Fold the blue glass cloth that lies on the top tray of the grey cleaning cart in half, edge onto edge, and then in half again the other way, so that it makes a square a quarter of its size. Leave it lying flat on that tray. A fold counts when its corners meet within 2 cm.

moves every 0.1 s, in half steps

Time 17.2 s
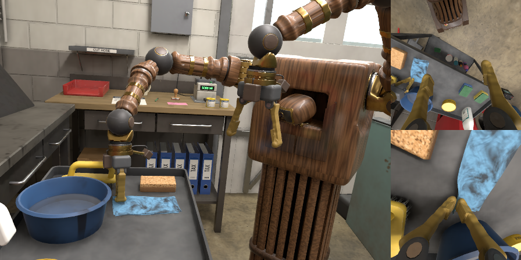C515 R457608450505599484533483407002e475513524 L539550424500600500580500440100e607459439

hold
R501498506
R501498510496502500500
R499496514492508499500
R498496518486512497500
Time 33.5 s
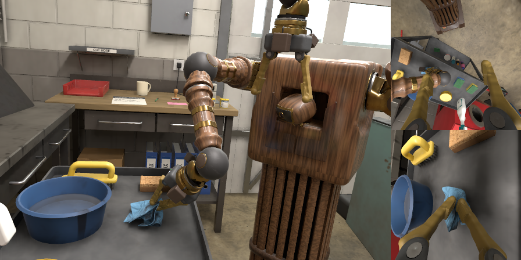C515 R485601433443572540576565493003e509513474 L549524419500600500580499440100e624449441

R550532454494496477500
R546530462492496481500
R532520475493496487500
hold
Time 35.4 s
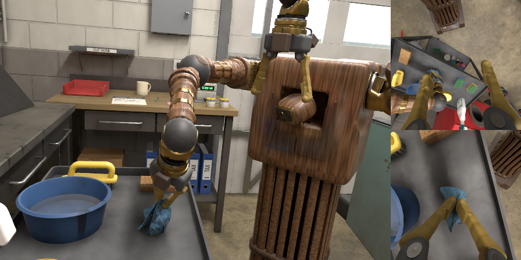C515 R489594424490592539588526460002e505516476 L549524419500600500580500440100e623449441

R510466501483566462500
R514474499479566468500
R514482497474568474500
R512486495470570477500e459524536
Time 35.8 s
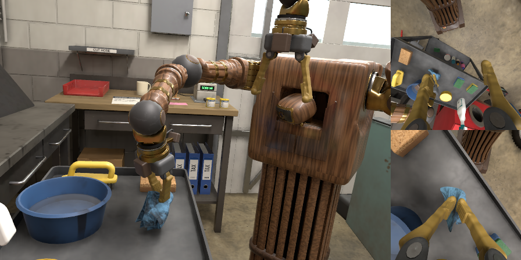C515 R489589422519595525569505428002e499516481 L549524419500600500580500440100e623449441

R507488493470574479500
R507490493468574479500
R507492491470572479500
R507490491474562482500
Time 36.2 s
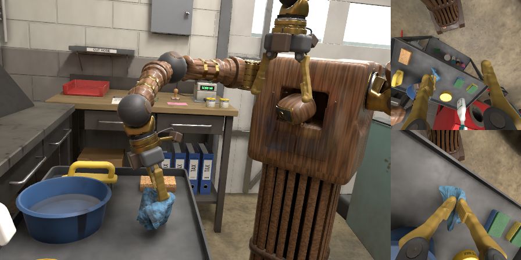C515 R489588419534594497534485407002e488515494 L549524419500600500580500440100e624449441

R505490492479550486500
R504494498487530491500
R504496502492516495500
hold
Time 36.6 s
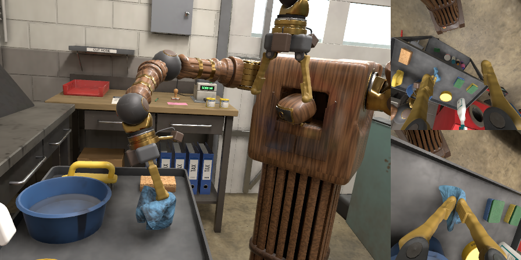C515 R489588418538591484517476404002e484515502 L549524419500600500580500440100e623449441

hold
hold
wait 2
R501496508494486503500 L494508503499512506460
R503496510488470505500 L482520502499524514460
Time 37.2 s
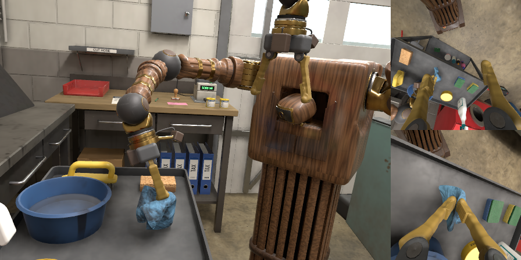C515 R489588418538591484520475405002e483515502 L549524419499600499578500438094e624449441

R503492514481450506500 L468536501498540522460
R504492518475436508500e510534479 L458546500497552530460e484542430
R504490520471426507500e508536483 L452554500497558534463e485550418
R504490520469422509500e508536483 L448556501497562536500e484544434
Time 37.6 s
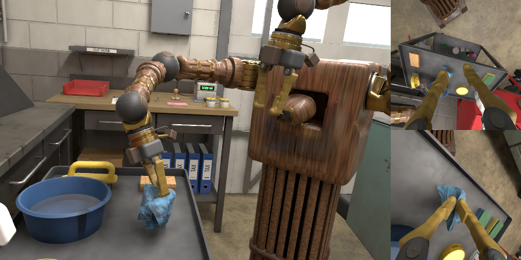C515 R490587420540590485551464422002e482516504 L542532419484599501557510419030e625452435

R504488520469420509500 L446556501497564538500e480562410
R502490520469418509500 L446556501497564538500e479572402
R502490520469418509500 L446556499497564538500e480586392
R504490518469418509500 L446558497497564538500e477596397
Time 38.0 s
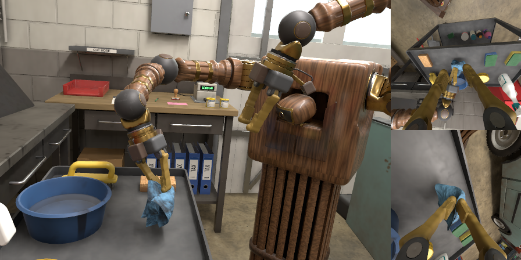C515 R490585423542590488580457459002e481518506 L533542418466594508522516404030e624459423

R504490520467418509500 L446558499497564538500e475608399
R504490522467418509500 L448556501497564538500
R504488520467420509500 L448556499497562538500
R502490520469420509500 L448556499497562536500
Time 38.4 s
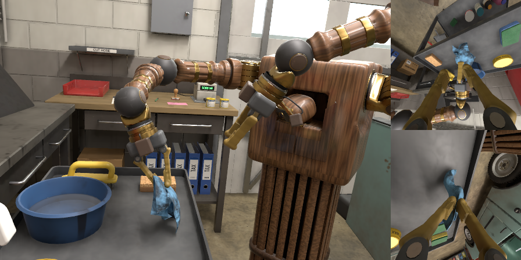C515 R490584425542590490591458506002e480519508 L524551418453586522483516403030e623473409

R504490520469420509500 L448558501497564536500
R502490520469420509500 L448556501497564536500
R504490518469424509500 L450554499497560536500
R502490518473430508500e510520475 L456550498497554534500
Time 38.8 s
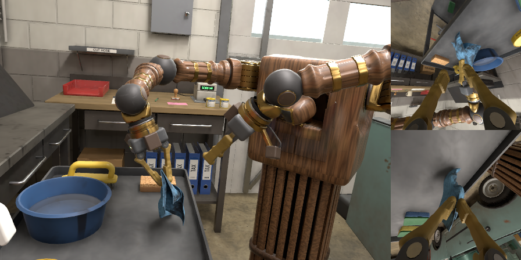C515 R490582428542591493580467551002e480519509 L515560417448577538449508414030e619493399

R503490516477442506500 L466540501497544528500
R503494514484456505500 L474530502498534522500
R503496510490472503500 L486518503499520514500
L494508503
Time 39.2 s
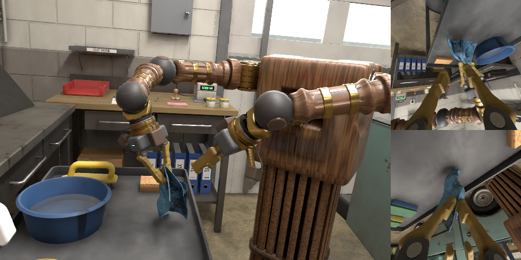C515 R490582429541591494566474571002e479520510 L510565417447571547434500425030e616508396

R504496504498494502500
hold
hold
hold
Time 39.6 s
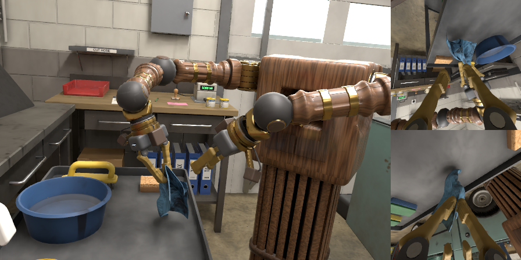C515 R490581429541591495565475572002e479520510 L510565417447571547433500426030e615509396

hold
hold
hold
hold
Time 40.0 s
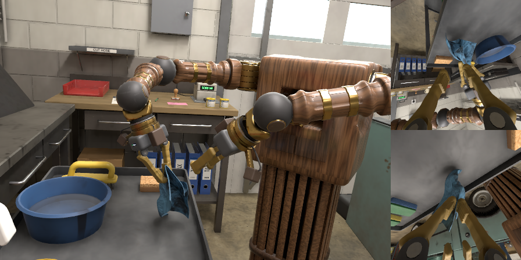C515 R490581429541591495565475572002e479520510 L510565417447571547433500426030e615509396

hold
hold
R504480504 L506498503509502509500
R504460504 L510500499518502520500
R504430504 L514500495533500535500
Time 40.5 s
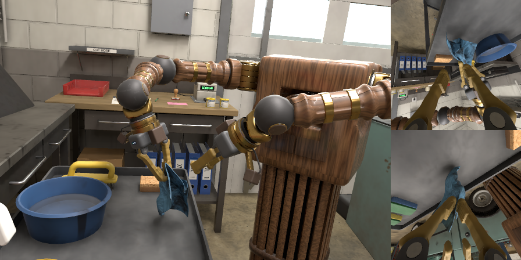C515 R490579429541591494565475572002e479518510 L510565417445567550432500426030e617511395

R504410502 L519500490542500548500
R504398502e517470469 L521500488549498555500
R504394504e517472463 L523502486551498557500
R504398504 L521502486549498555500
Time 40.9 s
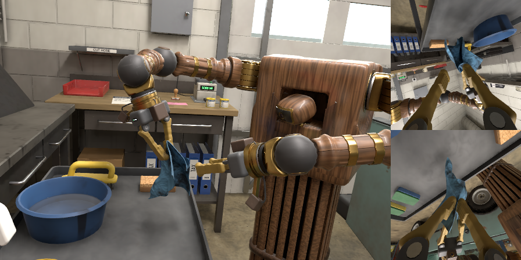C515 R490565429541591494565476572002e480512511 L513566415431536563432500426030e627532392

R502406504 L521502488545498552500
R504424504 L519500490538498544500
R504440504 L515500493531498535500
R504462504
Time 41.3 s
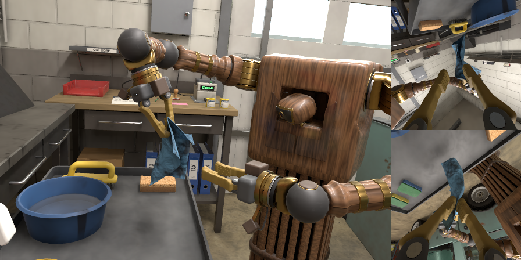C515 R490551429541591494565475572002e481506510 L515566413426503567433500426030e631551395

L506498501511500511500
L504496502504500504500
L504498504
hold
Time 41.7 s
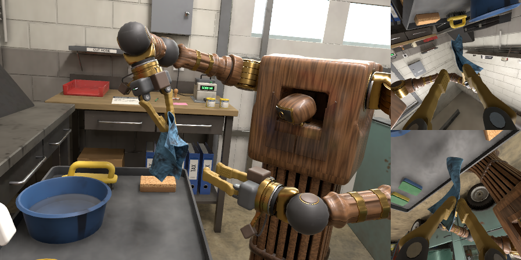C515 R490549429541591495565475572002e481505510 L516566413426496567433500426030e631554397

hold
hold
hold
hold
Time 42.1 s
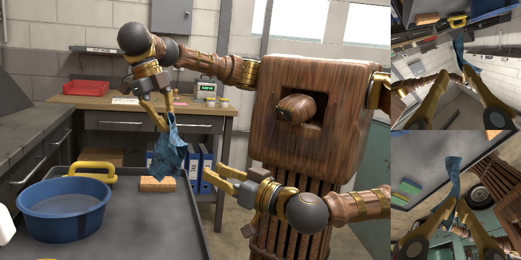C515 R490549429541591495565475572002e481505510 L516566413426496567433500426030e631554397

hold
hold
hold
hold
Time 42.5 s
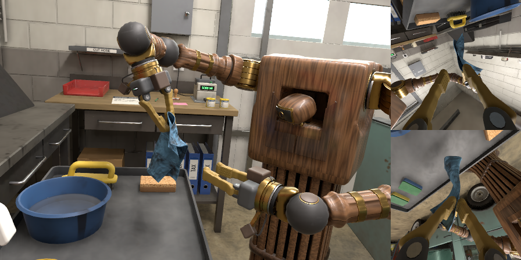C515 R490549429541591495565475572002e481505510 L516566413426497567433500426030e631554397

hold
hold
hold
hold
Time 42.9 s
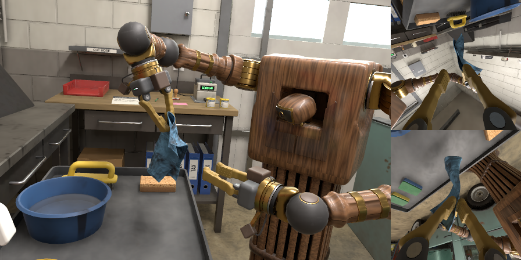C515 R490549429541591495565475572002e481505510 L516566413426497567433500426030e631554397

hold
hold
hold
hold
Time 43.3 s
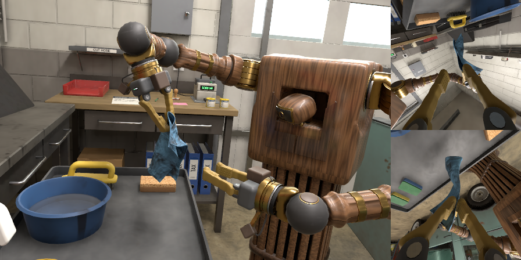C515 R490549429541591495565475572002e481505510 L516566413426497567433500426030e631554397

hold
hold
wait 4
R504484504 L493494513505500507500e460524522
R504466504 L480492522513500515500e443538535
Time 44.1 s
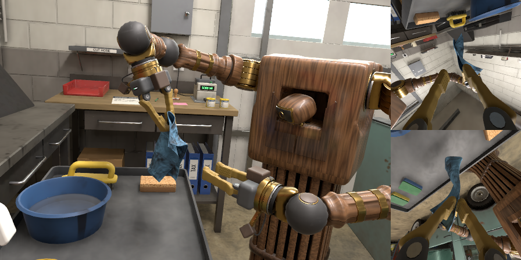C515 R490548429541591495565475572002e481505510 L515566413426495567433500426030e631554397

R504442504 L462488537524500526500
R503426506 L452484546529500533500
R506420505 L449482552533500535500
R506422505 L451482550531500535500
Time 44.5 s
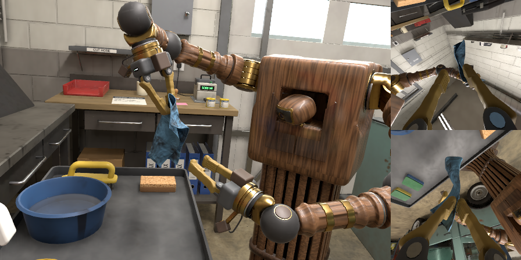C515 R490537429541591495565475572002e483500509 L507564420429472565432500426030e621563405

R506436505 L460484543526498528500
R504450504 L471488533520498522500
R503470506 L486492523513498513500
hold
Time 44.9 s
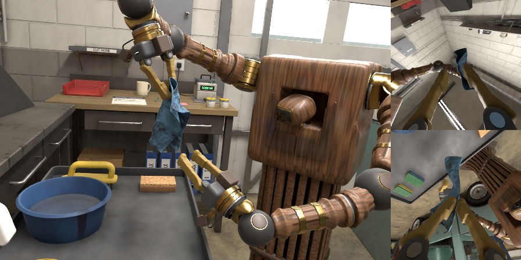C515 R490529429541591495565475572002e485496508 L502563424433457561433500426030e611568414

hold
hold
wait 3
R504500502 L504494504
hold
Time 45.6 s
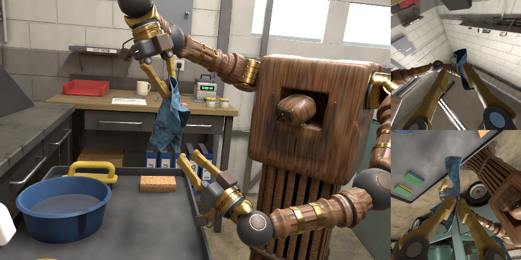C515 R490529429541591495565475572002e485495508 L501563424433456560433500426030e611568415

hold
hold
hold
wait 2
R505504507498486500500 L514480499497500488500
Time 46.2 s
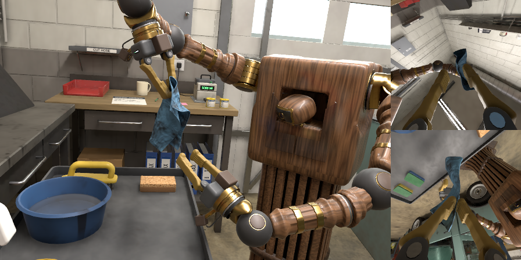C515 R490529429541591495565475572002e485495508 L501562424433456560433500426030e610568415

R505506509498472500500 L525462494494502475500
R507512511500452500500 L541438488492502457500
R511516511500438500500e546508416 L554420485489502445500
R511518513500430500500e556498411 L562410484488502435500
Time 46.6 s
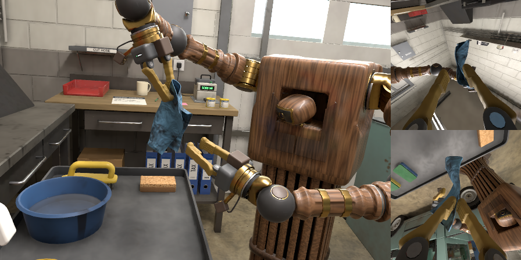C515 R490531430541591505544475586002e487496503 L507553422426475563433512426030e622562404

R511518515500426500500e563496409 L564408484486502432500
R510518517500424500500e564500412 L562412484488502435500
R510520517500422500500e564506413 L556418485489502441500
R510520517500422500500e564510417 L545432488491500449500
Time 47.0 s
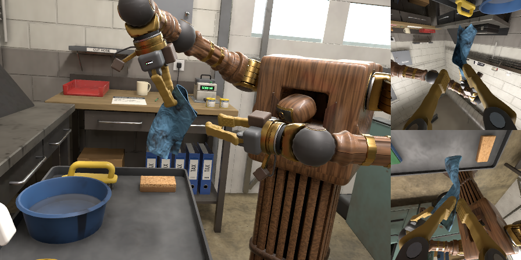C515 R491534431536591522505475597002e493492496 L516540419423506564440530426030e635535390

R510520517500422500500e561512423 L535446491492500461500
R510518517500426500500e557516431 L522466496494500475500
R510516517500434500500e548518438
R509516515500446500500e543520446 L506492503
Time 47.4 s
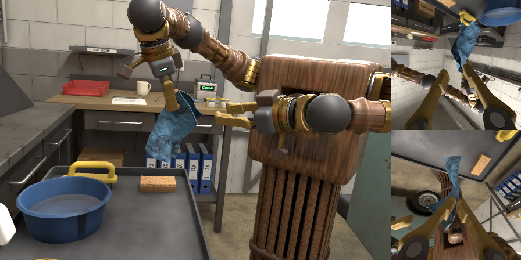C515 R491537432525591533468475592002e499489491 L519534418425519563445536424030e639519388

R509514515500458500500e539520451
R509508513500472500500e532524455
hold
hold
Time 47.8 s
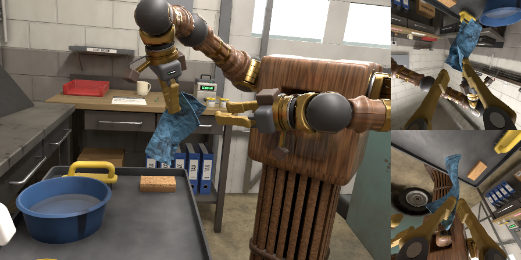C515 R492538432520591536455476586002e501487489 L519534418425519564445536424030e639519388

hold
hold
hold
hold
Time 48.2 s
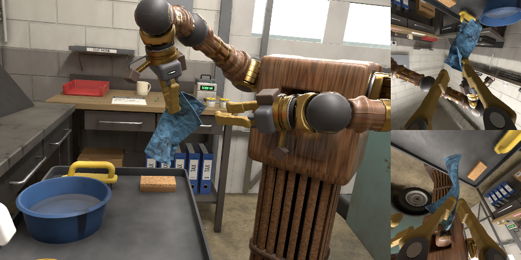C515 R492538432520591536455476586002e502487489 L519534418425519564445536425030e639519388

hold
L503498506
hold
hold
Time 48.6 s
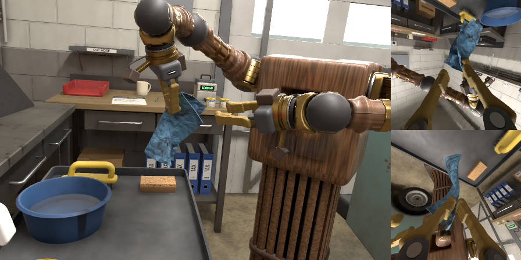C515 R492538432520591536455476586002e501487489 L520534418425519564445536425030e639519388

hold
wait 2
L497496512498490496540
L494492524495478491500
L489488537491464487500
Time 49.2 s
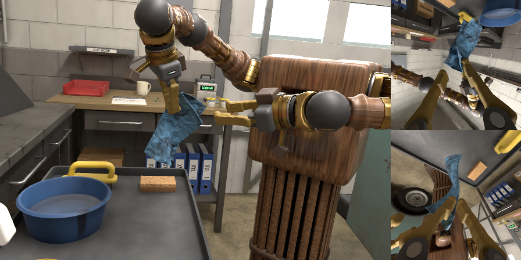C515 R492538432520591536455476586002e501487489 L519534419423521560449536422042e639517388

L486484545488454483500
L481484549488450481500
L476488546488450483500
L458500540491464489500
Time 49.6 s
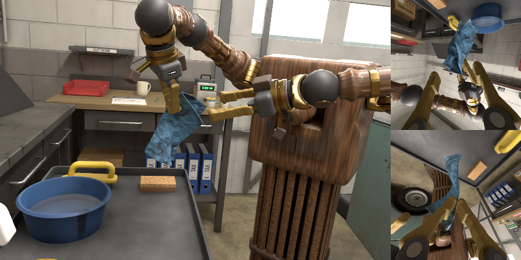C515 R492538432520591537454476586002e502487489 L516532426413532538474535410070e637495393

L442512537495478493500
L439518531
L446516523
L462512519
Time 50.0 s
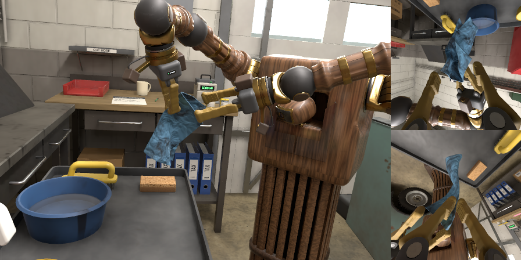C515 R491538432520591536455476586002e501487489 L506535431411535529483534407070e626486399

L475506514
R507502511 L487504511
hold
hold
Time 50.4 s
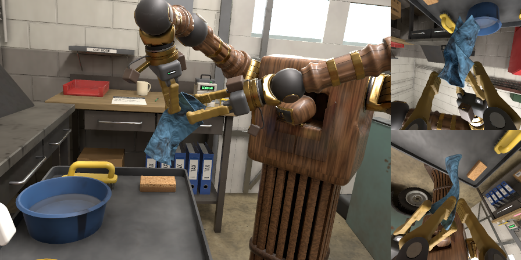C515 R492538432520591536455476586002e501487489 L503536432411535529484534407070e622487400

hold
hold
hold
hold
hold
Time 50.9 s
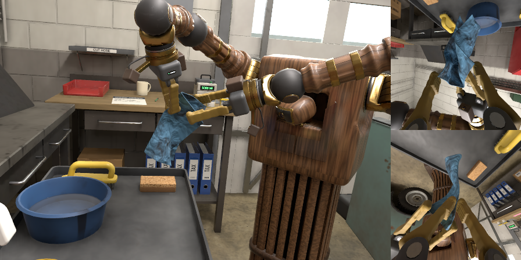C515 R492538432520591536455476586002e501487489 L503536432411535529484534407070e622487400

L502496504500500500460
L502496504500500500460
L502496504500500500460
L502498504500500502460
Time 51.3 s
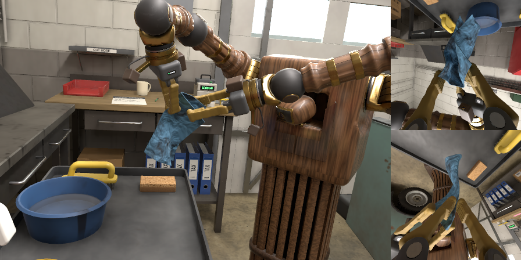C515 R492538432520591536455476586002e501487489 L503536432411535529484534407040e622487400

L502498504500500502490
L502498504500500500491
L502496504500500500490
hold
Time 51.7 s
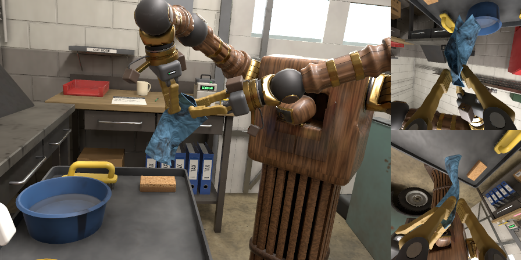C515 R492538432520591536455476586002e501487489 L503536432411535529484534407013e622488400

hold
hold
hold
L504498504
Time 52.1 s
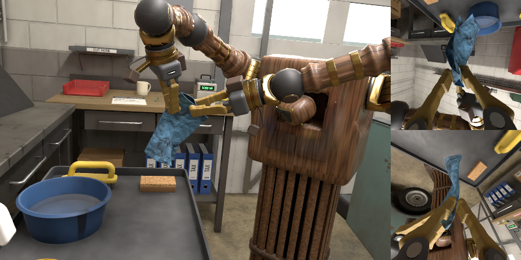C515 R492538432520591536455476586002e501487489 L503536432411535529484534407013e622488400

hold
hold
hold
hold
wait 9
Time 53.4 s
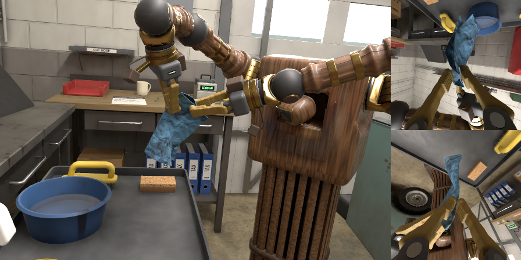C515 R492538432520591536455476586002e501487489 L503536432411535529484534407013e622488400

hold
hold
hold
hold
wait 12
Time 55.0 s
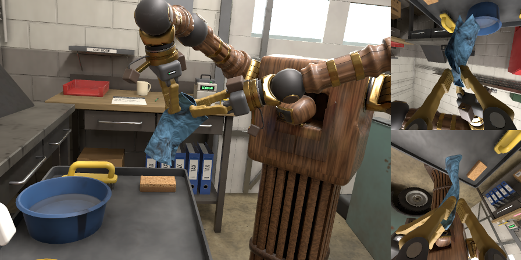C515 R492538432520591536455476586002e501487489 L503536432411535529484534407013e622488400

hold
hold
hold
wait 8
L502498504498500500493
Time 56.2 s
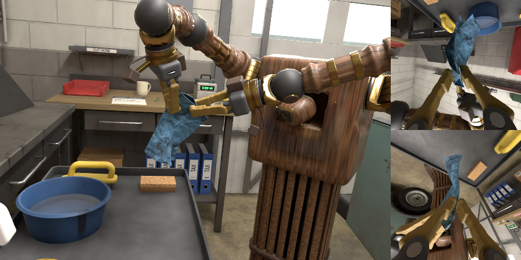C515 R492538432520591536455476586002e501487489 L503536432411535528484534407013e622488400

L502498504498500500493
L502496504500500500493
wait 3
L502498504
hold
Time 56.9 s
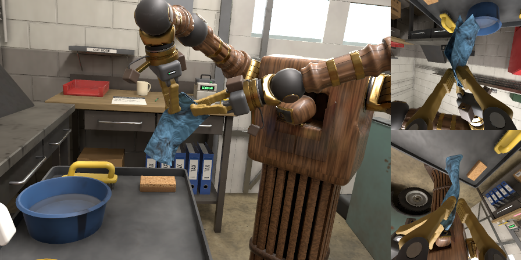C515 R492538432520591536455476586002e501487489 L503536432411535528484534407003e622487400

hold
hold
hold
hold
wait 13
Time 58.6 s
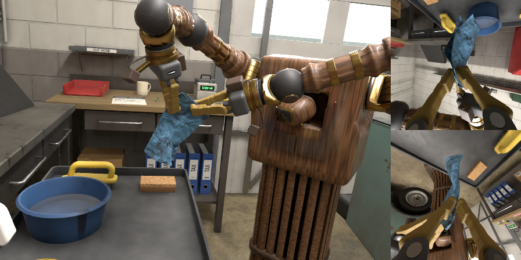C515 R492538432520591536455476586002e501487489 L503536432411535528484534407003e622487400

hold
hold
hold
hold
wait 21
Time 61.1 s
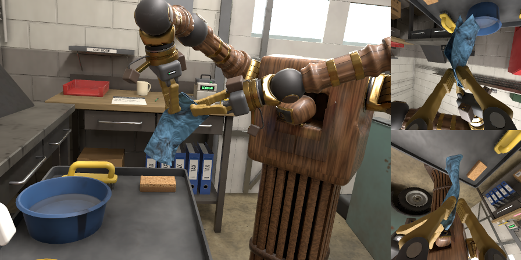C515 R492538432520591536455476586002e501487489 L503536432411535528484534407003e622487400

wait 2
R503502508500498504532
R496500504495498510500
R476498494484494523500
R453498484473492534500
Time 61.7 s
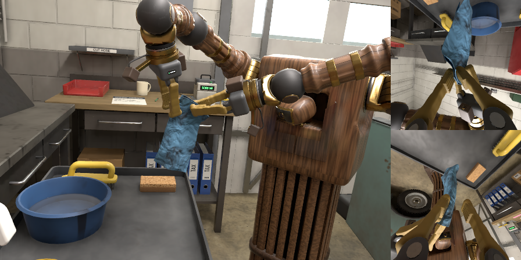C515 R490538431516593534455476586034e502486490 L503536432411535528484534407003e622487400

R429506481464498543500
R415512484460510545500
R428522501465526531500
R450524520475536514500
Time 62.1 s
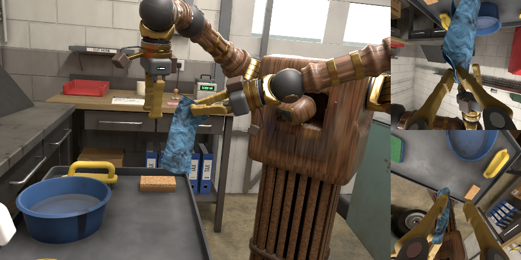C515 R478540428495599515462484591034e499481498 L503536432411535528484534407003e622488400

R476518524486530503500
hold
R501502508498508500500
R503500506 Le491536487
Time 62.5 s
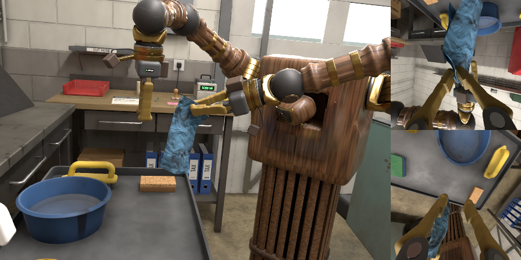C515 R475542430495599510474489596034e496480503 L503536432411535528484534407003e622488400

hold
hold
Le489536489
hold
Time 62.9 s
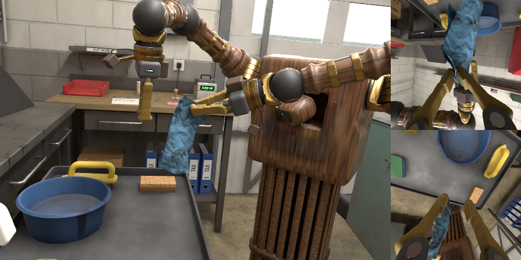C515 R475542430496599510475489596034e496480503 L503536432411535528484534407003e622490399

Le489532491
L504500504
L503502506e486526495
L505504511500502500500e486524497
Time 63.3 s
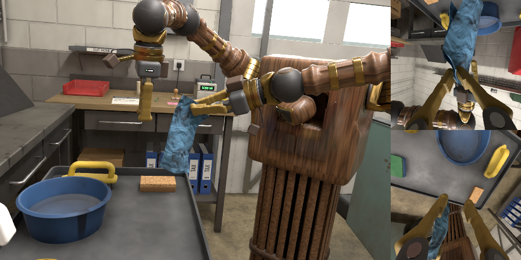C515 R475542430496599510475489596034e496480503 L503536432411535528484534407003e623494397

L505506512e488526495
L505504512e486532495
L505504514500502500500e489544491
L505504512e491564487
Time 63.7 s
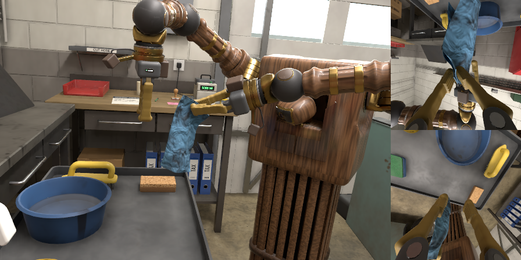C515 R475542430496599510475489596034e496480503 L503536433411535529483534407003e624502394

R497508516496516498500 L503510514496500496500e485560493
R485526535491544491500 L500520524493498487500e469530505
R473542556485572487500 L492532539488496475500e448494521
R466552569482588482500 L483542551485492464500
